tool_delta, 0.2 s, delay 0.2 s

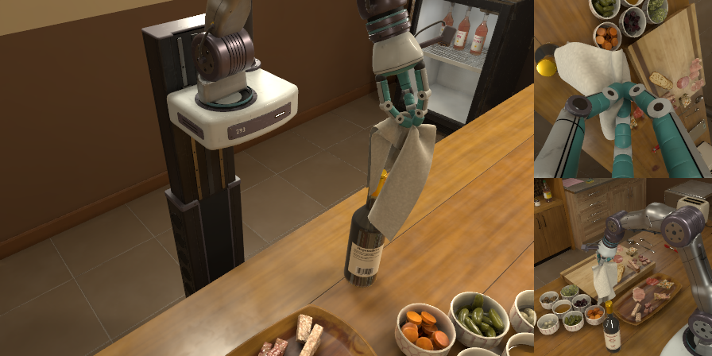R 221 323 580, 33 88 -34, -31 -24 -92, 0, tips 0 -5 123, 3 2 125, -8 5 123. Camera 779, -1 60 80, 100 1 0

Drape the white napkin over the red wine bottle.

R500499500500500500511t500513492i481489485m517490489
